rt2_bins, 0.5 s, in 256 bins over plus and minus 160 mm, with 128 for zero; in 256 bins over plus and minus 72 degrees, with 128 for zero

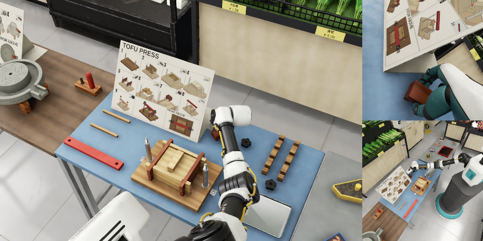R 548 -565 24, 0 0 -100, 100 -8 0, 38, tips 15 20 125, 24 72 126, 6 73 126, -10 40 66, -21 39 60. Base. Camera -233 -2 1228, 58 -29 -76, -50 -87 -4

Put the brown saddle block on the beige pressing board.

0 128 128 128 128 128 128 203 130 146 122 127 119 126 128 119 125 128 128 126 128 128 127 128 128 128
